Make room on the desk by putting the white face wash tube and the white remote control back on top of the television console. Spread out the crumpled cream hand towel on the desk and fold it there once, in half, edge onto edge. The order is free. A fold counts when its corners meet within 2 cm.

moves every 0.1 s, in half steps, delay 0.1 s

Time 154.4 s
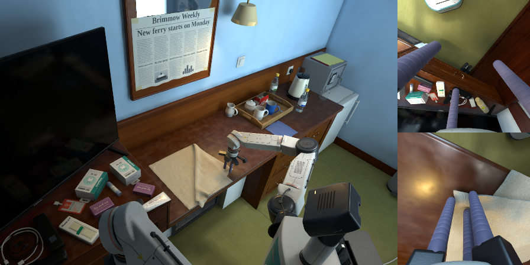C539 R573798532500600500531500405033e652705481 L470681318500600500491500400116e545645260

R504500497500500500490
R504500497500500500490
R504500497500500500497
hold
hold
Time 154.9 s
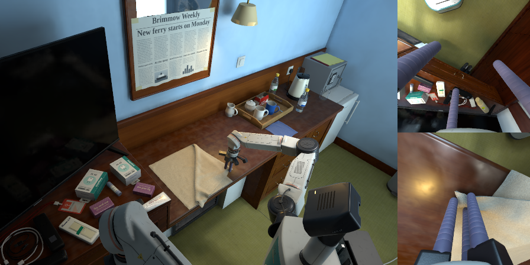C539 R573798532499600500531500405021e652705481 L470681318500600500491500400116e545645260

hold
R502498498500500498490
R502500498500500498490
R502500498500500500494
R504500497500500500494
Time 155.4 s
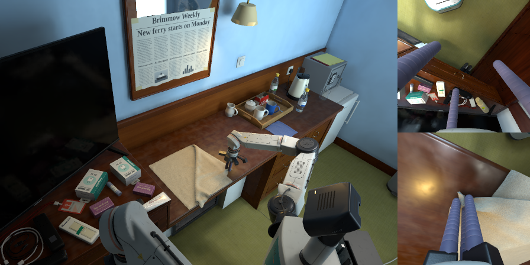C539 R573798532500600500531500405009e652705481 L470681318500600500491500400116e545645260

R504500497500500500494
R502500498500500500495
R502500498500500500495
R504500497500500498495
hold
hold
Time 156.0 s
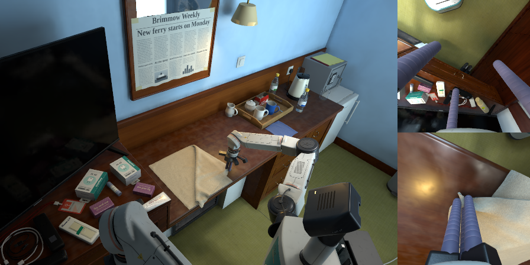C539 R573798532500600500531500405009e652705481 L470681318500600500491500400116e545645260

hold
hold
R491486497
R479468497e487490506
R465448497e479486509
R451432498e470490515
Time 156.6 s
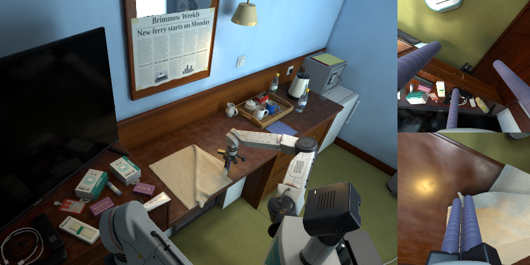C539 R569792532500600500531500405009e650703482 L470681318500600500491500400116e545645260

R441424497e464492518
R437424498
R433428499
R431434497
R425438498
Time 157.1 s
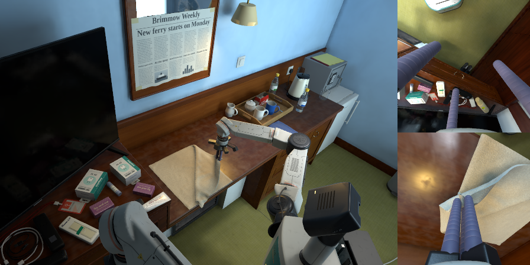C539 R549771532501600500531500405009e638703488 L470681318500600500491500400116e545645260

R421442499
R418446497e425518526
R417454497e419532525
R417462497e413550524
R417470497e406560519
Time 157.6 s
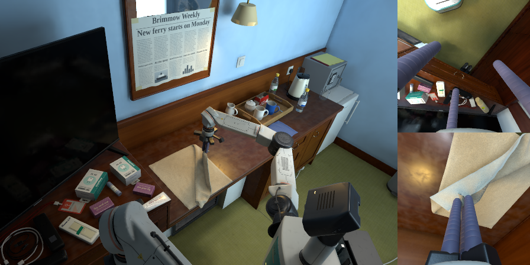C539 R528760531501600499531499405009e617710495 L470681318500600500491500400116e545645259

R415478497
R413488498
R411496498e392550497
R406504497
R406514497
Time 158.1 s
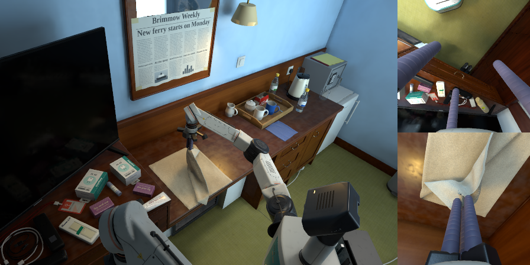C539 R501758531501600498530498405009e589724495 L470681318500600500491500400116e545645259

R413526498e409510478
R425534500e428498479
R433536501e438498478
R439540502
R443542501
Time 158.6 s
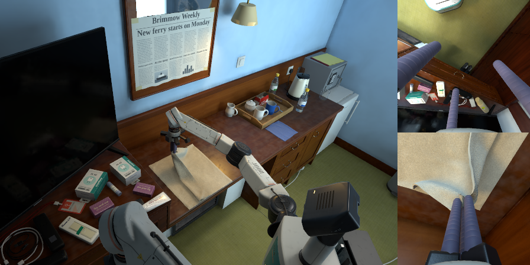C539 R481769531501600499531499405009e568725489 L470681318500600500491500400116e545645259

R451540500
R464532500
R480518499
hold
hold
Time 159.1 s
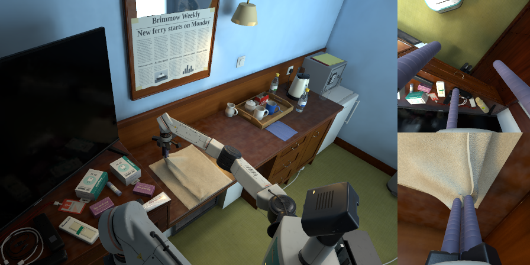C539 R474775531501600500531500405009e559727484 L470681318500600500491500400116e545645259

hold
hold
hold
R502498498
R498508498
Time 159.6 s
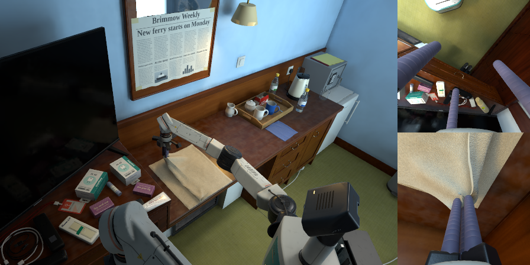C539 R474775531501600500531500405009e559727484 L470681318500600500491500400116e545645259

R492518499
R484532501
R480540499
R482542499502500502500
R486538500
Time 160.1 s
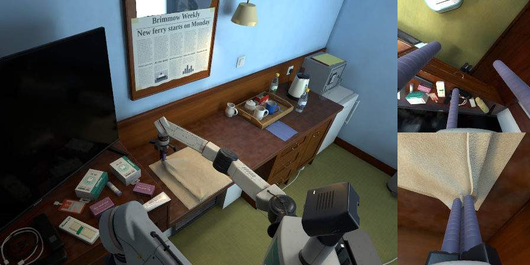C539 R469785531501600500531500405009e553730480 L470681318500600500491500400116e545645259

R488532502
R490530500503500504500
R491526497
R496522499
R498510498
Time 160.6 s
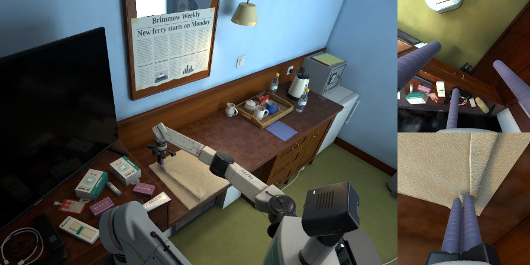C539 R466794532499600501531501405009e549733477 L470681318500600500491500400116e545645259

hold
hold
hold
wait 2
R503496495
hold
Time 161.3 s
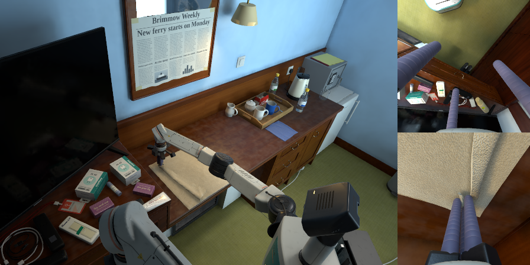C539 R466794532499600501531501405009e549733477 L470681318500600500491500400116e545645259

R503496495
hold
hold
hold
R499494492502500502500
R494492487
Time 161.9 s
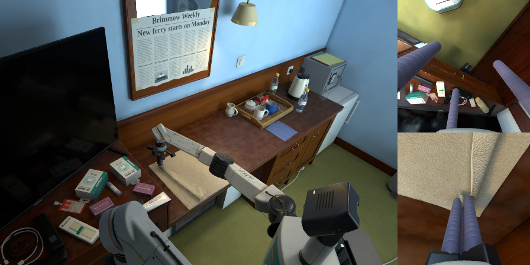C539 R465794532499600502530502405009e550733477 L470681318500600500491500400116e545645259

R492492485
R492492485500500502500
R496494490
R501496496
hold
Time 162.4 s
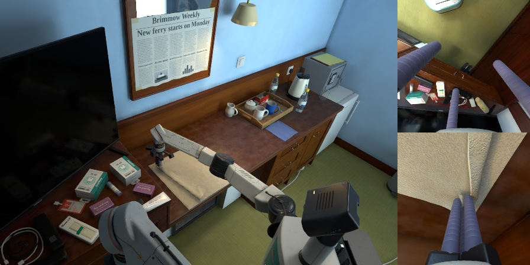C539 R463793529498600502530503405009e549733477 L470681318500600500491500400116e545645259

hold
R502496498500500502537
R502492498
R502482498
R501470496
R503452495
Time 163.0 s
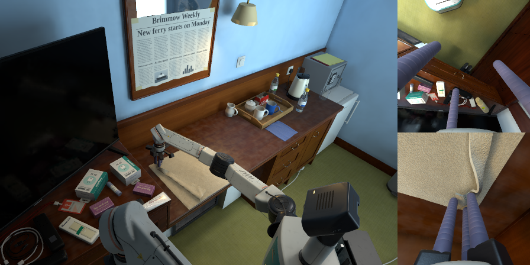C539 R463791530497600502530503405045e550732478 L470681318500600500491500400116e545645259

R501436496
R501432496
R501434494
R501448496
R501464496
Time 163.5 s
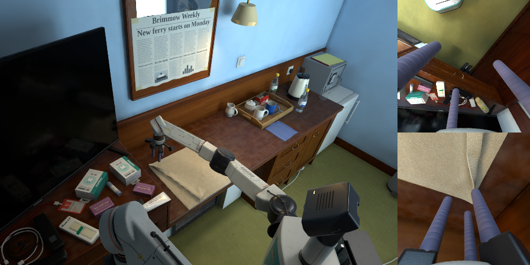C539 R462775529497600502530503405046e549724478 L470681318500600500491500400116e545645259

R501480496
hold
hold
hold
hold
R519500493
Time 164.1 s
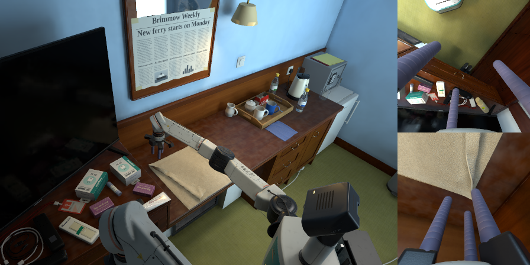C539 R462772529497600502530503405046e548723477 L470681318500600500491500400116e545645259

R537504488500500500494
R552506486500498498500
R558508483
R564508480
R575510476498500498495
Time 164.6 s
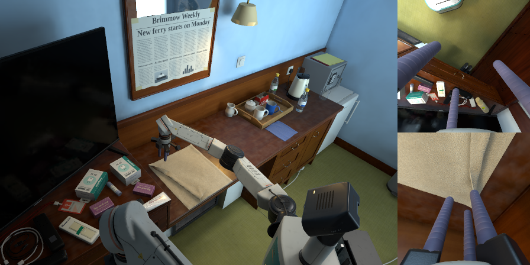C539 R475774525498600503531504405040e567728488 L470681318500600500491500400116e545645259

R585512474498500498490
R595514471496498499500
R600516470496498499495
R602516469
R602514469498498498495
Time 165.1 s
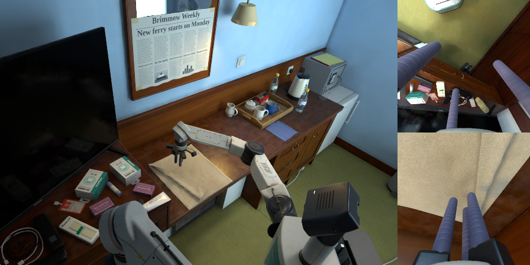C539 R500779518499600502532503405025e597724496 L470681318500600500491500400116e545645259

R602516469
R602518469496498499496
R594522469
R580526469
R554536473498500498500
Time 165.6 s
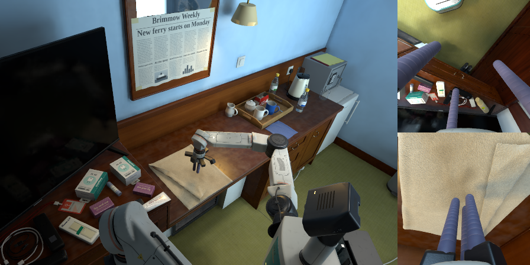C539 R527787510499600501534501406016e622710494 L470681318500600500491500400116e545645260

R528544475
R511544478
R501536482
R493520481
R484506476
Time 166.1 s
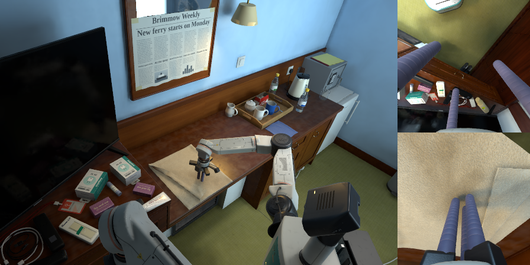C539 R528796505500600500534500406016e623710494 L470681318500600500491500400116e545645260

R479498471
R475496468
R472496464
R472498464
R472498466
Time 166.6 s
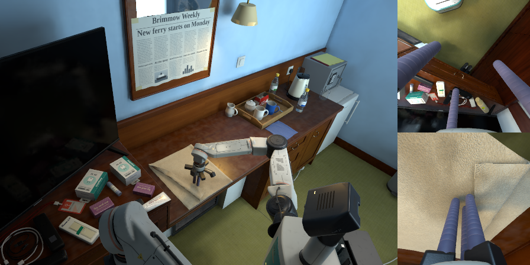C539 R521796497500600500534500406016e617714495 L470681318500600500491500400116e545645260

R474496466
R474496464
R474496464
R472494464
R472492466
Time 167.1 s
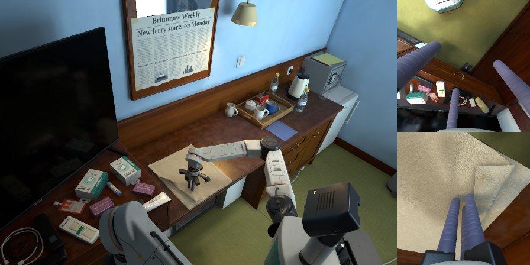C539 R513796487500600500534500406016e610719496 L470681318500600500491500400116e545645260

R474492466
R474490466
R481474471
R491452479
R498434486
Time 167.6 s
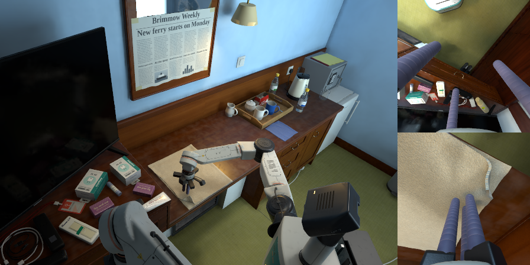C539 R507788479500600500534500406016e604721496 L470681318500600500491500400116e545645260

R502424489
R505432493
R503450495
R502470498
R502488498
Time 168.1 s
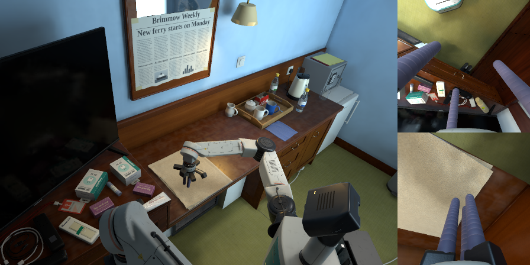C539 R507775478500600500534500406016e604720496 L470681318500600500491500400116e545645260

hold
hold
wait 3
R500498500
hold
R502498498
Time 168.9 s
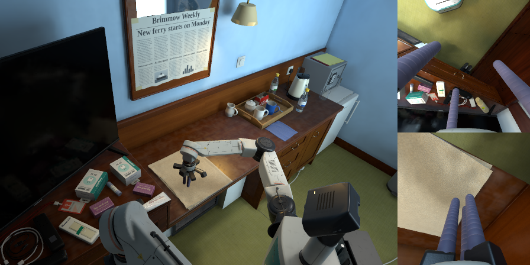C539 R507775478500600500534500406016e603720496 L470681318500600500491500400116e545645260

hold
R502496498500500500510
R505488495
R511476490500500500534
R519454481
R528434471500500500529
R537422464
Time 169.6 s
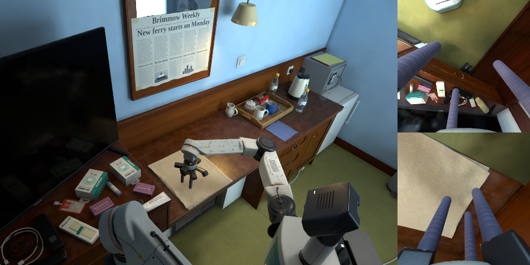C539 R510768476500600500534500406055e605719496 L470681318500600500491500400116e545645260

R542420459500500500520
R547422454
R551426449500500498514
R552430445
R554434443500500498512
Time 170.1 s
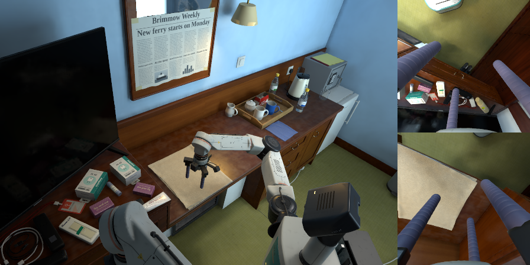C539 R523746462499600501534501406100e609717496 L470681318500600500491500400116e545645260

R554436445
R550440447500500498505
R540454459
R527468469
R515482481498500498500
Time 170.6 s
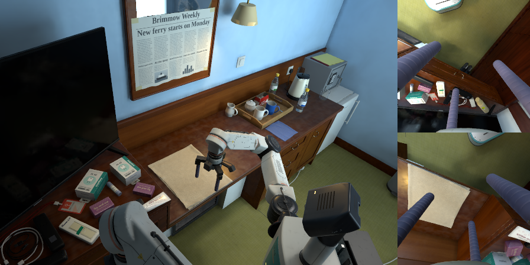C539 R534733451500600501534501406116e607716496 L470681318500600500491500400116e545645260

hold
R504498497
hold
hold
hold
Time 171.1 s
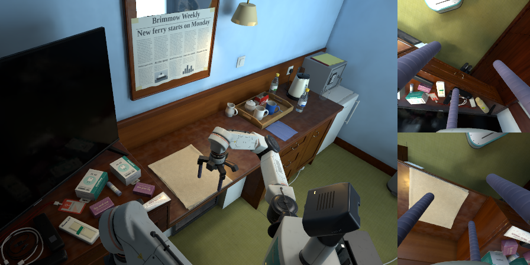C539 R535731450500600500534500406116e607716496 L470681318500600500491500400116e545645260

hold
hold
hold
hold
hold
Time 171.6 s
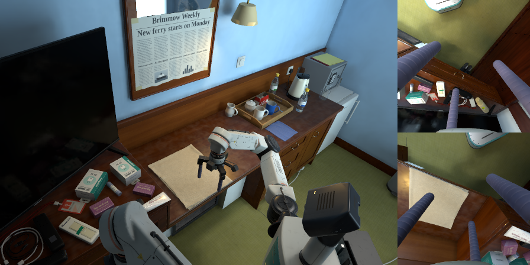C539 R535731450500600500534500406116e607716496 L470681318500600500491500400116e545645260

hold
hold
hold
hold
hold
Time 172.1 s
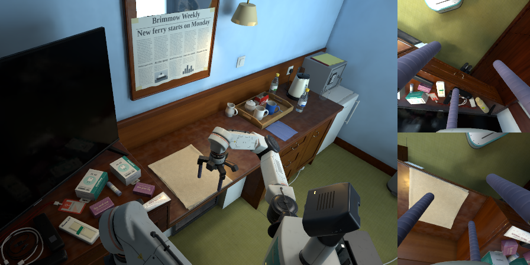C539 R535731450500600500534500406116e607716496 L470681318500600500491500400116e545645260

done
